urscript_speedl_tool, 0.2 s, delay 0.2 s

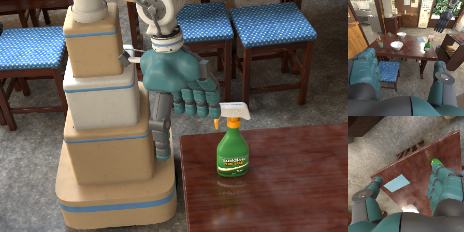R -24 638 744, 8 99 -13, 44 9 90, 136, tips 0 -81 182, 43 81 184, 14 81 184, -14 81 184, -43 81 184. L 311 556 1567, 15 29 -95, -99 -4 -17, 156, tips 0 97 180, 43 -93 183, 14 -93 183, -14 -93 183, -43 -93 183. Camera 1650, -4 63 77, 100 6 0

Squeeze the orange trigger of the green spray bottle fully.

speedl(in_tool([-0.050, 0.125, -0.039, 0.04, -0.20, 0.64]), a=5) # right
rq_move(28) # right
set_thumb([0.000, 0.000, 0.000]) # right
set_index([0.000, 0.000, 0.000]) # right
set_middle([0.000, 0.000, 0.000]) # right
set_ring([0.000, 0.000, 0.000]) # right
set_little([0.000, 0.000, 0.000]) # right
speedl(in_tool([0.000, 0.000, 0.000, 0.00, 0.00, 0.00]), a=5) # left
rq_move(0) # left
set_thumb([0.000, 0.000, 0.000]) # left
set_index([0.000, 0.000, 0.000]) # left
set_middle([0.000, 0.000, 0.000]) # left
set_ring([0.000, 0.000, 0.000]) # left
set_little([0.000, 0.000, 0.000]) # left
